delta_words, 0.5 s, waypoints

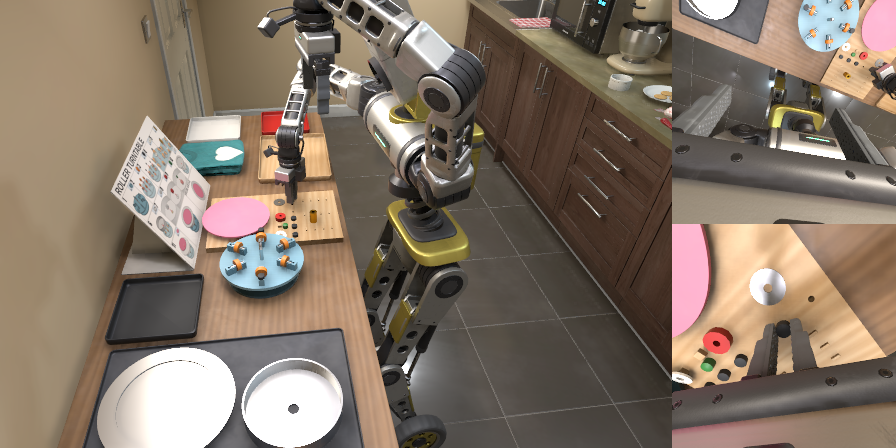R -136 876 1295, 0 100 0, 40 0 92, 15. L -39 373 895, 0 100 0, -27 0 96, 110. Base. Camera 921, 0 60 80, 100 0 0

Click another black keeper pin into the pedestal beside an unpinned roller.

R left 17 up 69 near 25 close 15 L right 0 B500500500
